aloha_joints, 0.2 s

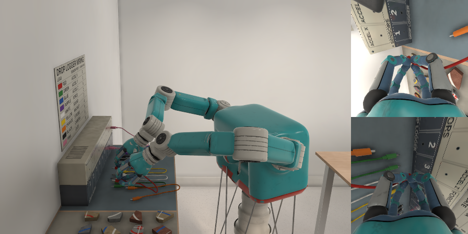R joints 113 29 -90 81 -111 79 -42, 617 -43 83, 64 -15 -76, 37 -80 47, 4, tips 0 -11 121, 4 0 117, 0 7 118, -14 0 122. L joints 114 59 -100 101 -112 39 -74, 634 130 115, 70 -31 -64, -70 -46 -55, 5, tips 0 12 119, 5 0 117, 0 -6 117, -14 0 120. Torso joints 278. Base. Camera 769 1155 650, -29 -91 -29, -95 30 2
[1.989, 1.027, -1.746, 1.762, -1.962, 0.678, -1.296, 0.04, 0.000, 0.012, 0.119, 0.005, 0.000, 0.117, 0.000, -0.006, 0.117, -0.014, 0.000, 0.120, 1.965, 0.506, -1.571, 1.421, -1.944, 1.380, -0.737, 0.03, 0.000, -0.011, 0.121, 0.004, 0.000, 0.117, 0.000, 0.007, 0.118, -0.014, 0.000, 0.122, 0.278, 0.000, 0.000, 0.000]

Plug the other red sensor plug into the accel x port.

[1.988, 1.032, -1.747, 1.752, -1.936, 0.662, -1.335, 0.00, 0.000, 0.004, 0.115, -0.004, 0.000, 0.111, 0.000, 0.004, 0.111, 0.001, 0.000, 0.111, 1.951, 0.467, -1.618, 1.427, -2.043, 1.388, -0.611, 0.00, 0.000, 0.001, 0.114, -0.007, 0.000, 0.109, 0.000, -0.005, 0.110, 0.007, 0.000, 0.108, 0.278, 0.000, 0.000, 0.000]
